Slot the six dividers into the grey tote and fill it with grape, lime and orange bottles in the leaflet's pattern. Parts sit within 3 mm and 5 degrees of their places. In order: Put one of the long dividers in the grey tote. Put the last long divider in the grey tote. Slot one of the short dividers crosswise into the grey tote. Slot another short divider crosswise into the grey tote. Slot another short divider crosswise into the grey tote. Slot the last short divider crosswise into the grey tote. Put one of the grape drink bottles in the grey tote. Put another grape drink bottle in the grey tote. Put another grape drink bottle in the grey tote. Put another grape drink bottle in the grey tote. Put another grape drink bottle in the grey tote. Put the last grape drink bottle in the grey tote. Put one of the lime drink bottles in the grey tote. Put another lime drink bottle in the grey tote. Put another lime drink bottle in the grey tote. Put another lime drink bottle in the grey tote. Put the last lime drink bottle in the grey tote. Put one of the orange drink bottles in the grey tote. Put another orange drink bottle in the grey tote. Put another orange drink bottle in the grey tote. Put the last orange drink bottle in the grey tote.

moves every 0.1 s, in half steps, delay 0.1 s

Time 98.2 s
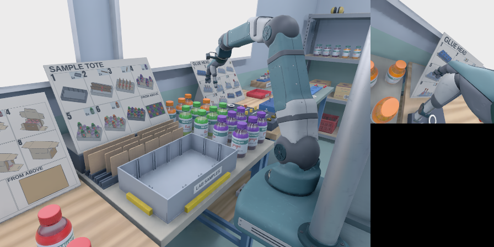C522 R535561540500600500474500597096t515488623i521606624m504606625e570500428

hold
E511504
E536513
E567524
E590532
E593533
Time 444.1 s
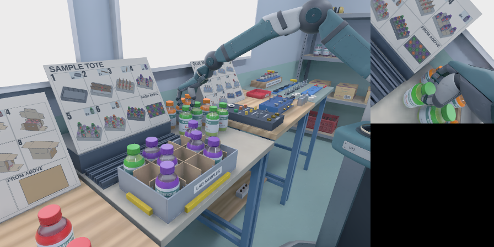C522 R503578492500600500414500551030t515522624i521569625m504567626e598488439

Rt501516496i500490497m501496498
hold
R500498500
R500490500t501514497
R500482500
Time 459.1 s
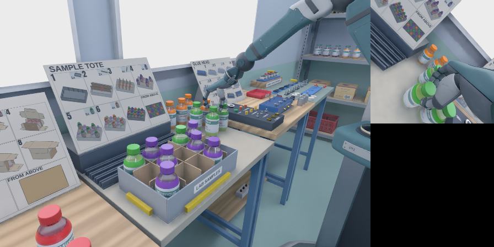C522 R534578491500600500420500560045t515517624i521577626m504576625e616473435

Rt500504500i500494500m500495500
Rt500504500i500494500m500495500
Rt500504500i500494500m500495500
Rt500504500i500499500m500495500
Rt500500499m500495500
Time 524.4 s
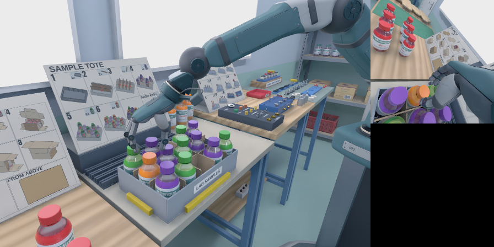C522 R479568379500600500401500486050t515514625i522580626m504580625e590487398

R515470560499510503500
R520488582499514503500
R521498592501514502500
R521500594501514502500
R523500593501516502500
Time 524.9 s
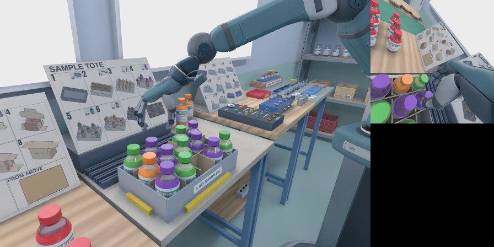C522 R482562396498600500400498496050t515514625i522580626m504580625e596481404

R523498593501516502500
R523498593501516502500
R523500593501516502500
R524500595501516502500
R524500595501516502500
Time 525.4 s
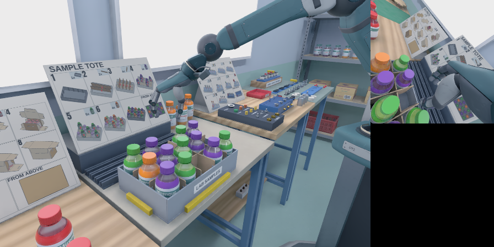C522 R488562421496600500401496511050t515514625i522580626m504580625e601477412

R524500595501516502500
R523500593501516502500
R523500593501516502500
R524500595501516502500
R524498595503516503500
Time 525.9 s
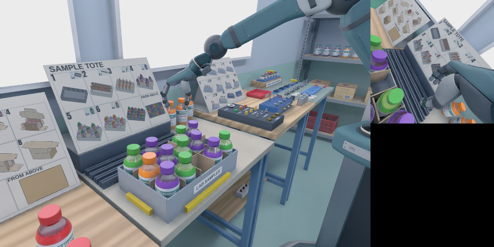C522 R494562446494600501404494527050t515514625i522580626m504580625e604476420

R522498596503516503500
R522500596501516502500
R524502595501516502500
R522502596503516501500
R514500596503514501500
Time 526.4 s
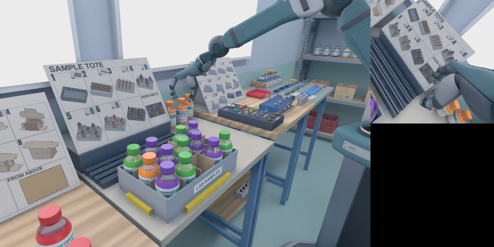C522 R499562471492600503409491541050t515514625i522580626m504580625e605477428

R492500593503512501500
R471500589501510502500
R455500583501508502500
R449500577501506502500
R449506571500504500500
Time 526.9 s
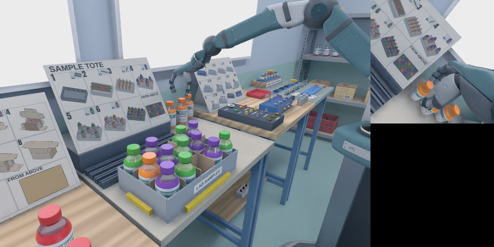C522 R494561495491600505414490550050t515514625i522580626m504580625e598487438

R454514561500504500500
R472526536
R490534514
R499526503
R500516500
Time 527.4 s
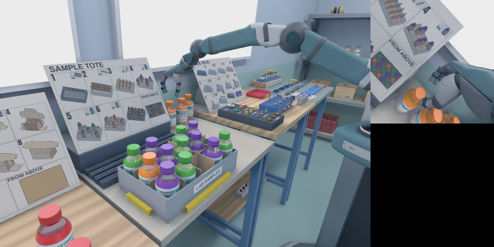C522 R485567507492600505416491553050t515514625i522580626m504580625e589504446

R500508500
hold
hold
hold
R499504498
R499508498
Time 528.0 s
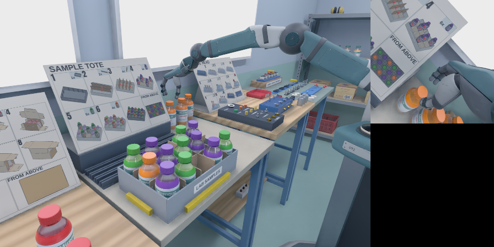C522 R485569507492600505416490553050t515514625i522580626m504580625e589504446

R497516499
R497522499
R497524499503498501500
R500524500
R500522500500500500500
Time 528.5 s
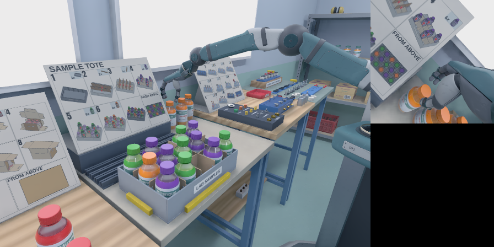C522 R484574507491599506415489552050t515514625i522580626m504580625e588505447

R500520500
R498514501
R500510500
hold
hold
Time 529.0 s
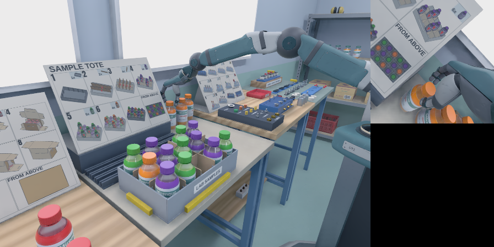C522 R484578507491599506415489552050t515514625i522580626m504580625e588507447

hold
Rt500505500i500495500m500495500
hold
Rt500505500i500494500m500495500
Rt500504500i500494500m500495500
Rt500504500i500494500m500495500
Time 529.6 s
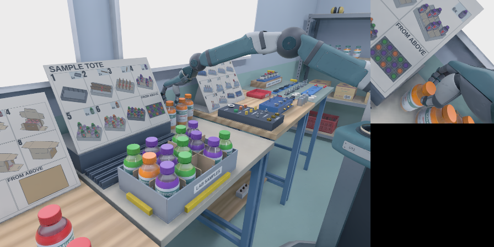C522 R484578507491599506415489552041t515519625i522574626m504575625e588507447

Rt500505500i500494500m500495500
Rt500505500i500499500m500495500
Rt500501500m500495500
Rt500505499i499494499m500499500
Rt501513496i499489497m500497498
Rt501516496i499488497m500496498
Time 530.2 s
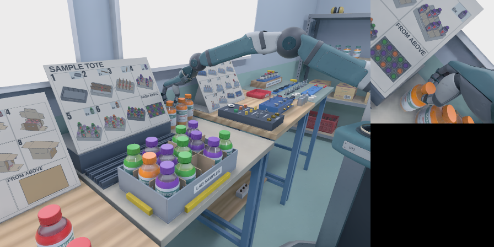C522 R484578507491599506415489552030t515523625i521568626m504569626e588507447

hold
Rm500495498
R500498500
R500496500t501515496
R500490500
R500482500
R500468500t501518496i500488497
R502454499t501520495i500487496m500494498
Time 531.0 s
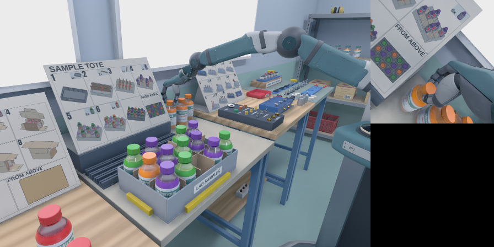C522 R484577507491599506415490552029t515524624i521568626m504568625e588507447

R503442497t502522494i499485496
R508438491
R517438480m501493498
R529442466500498500500
R539446456
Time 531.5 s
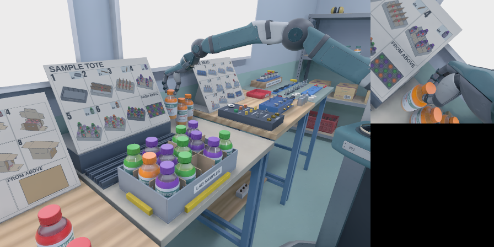C522 R486563505491599506415489552028t515524624i521567626m504568625e591499445

R541448451499496498500
R543450449
R543450449500496500500
R542452447500496500500
R536456442499496498500
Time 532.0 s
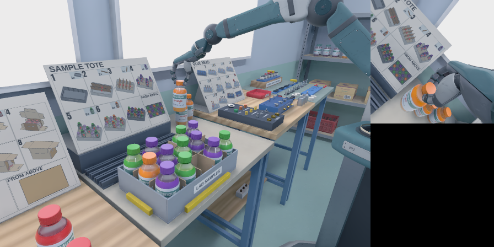C522 R497549493490599506414489550028t515524624i521567626m504568625e603481435

R528460435499494498500
R519466427499490498500
R507472422499488498500
R496480420499488498500
R485488419498488501500
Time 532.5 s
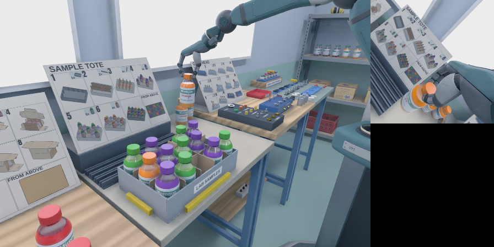C522 R504540475490599505410489543028t515524624i521567626m504568625e614471426

R479494421500486500500
R477498419499486498500
R474500418499486498500
R474498418500486500500
R477498419500486500500
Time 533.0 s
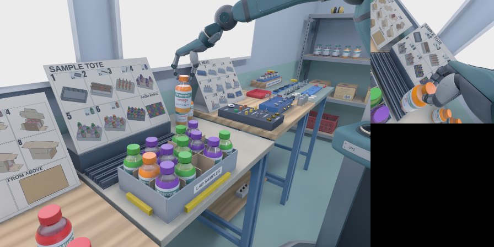C522 R499539453491599503405490531028t515524624i521567626m504568625e614469419

R477498419500486500500
R477498419500486500500
R476498417500486500500
R475498420500486500500
R476502424501486502500
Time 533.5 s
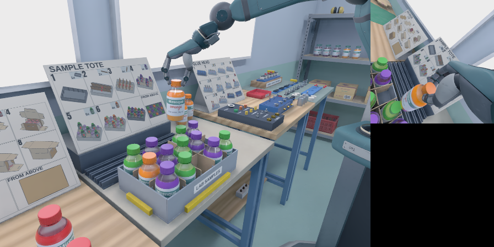C522 R493539432490600502402490517028t515524624i521567626m504568625e612470414

R480510429501488502500
R485522446500492500500
R490532468500494500500
R495536483
R499536492
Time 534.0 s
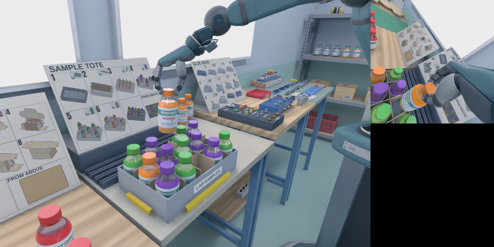C522 R488543417490599501401490508028t515524624i521567626m504568625e608472410

R501534497
R500532500
R500526500
R502518499
R502510499
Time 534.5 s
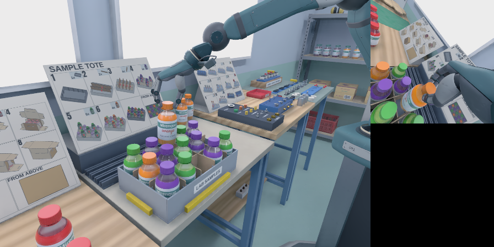C522 R488553416490599501401490507028t515524624i521567626m504568625e605473410

hold
hold
hold
R501500497
R501504497
R501508497500500500500
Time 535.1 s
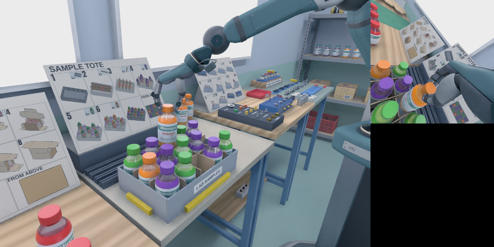C522 R488555415490599501401489507028t515524624i521567626m504568625e605474410

R501508497
R501508497
R502508499
R501508502
R501510502
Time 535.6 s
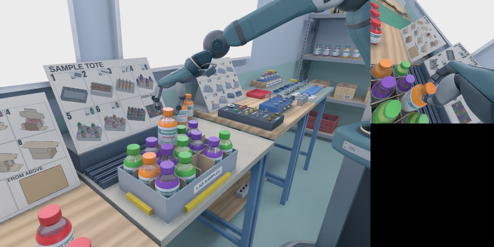C522 R488557415490599501401489507028t515524624i521567626m504568625e604474410

R500510500
R502510499
R502508499t504521494
R500508500
R498510501
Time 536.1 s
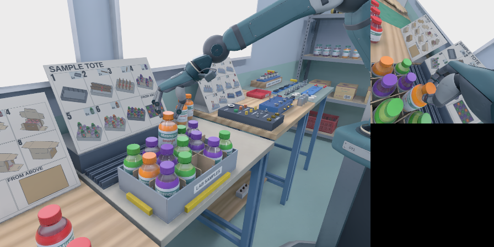C522 R488560415490599501401490507028t515524624i521567626m504568625e603475410

R500510500
R500508500
R500508500
R500508500
R502508499t501521494m500494498
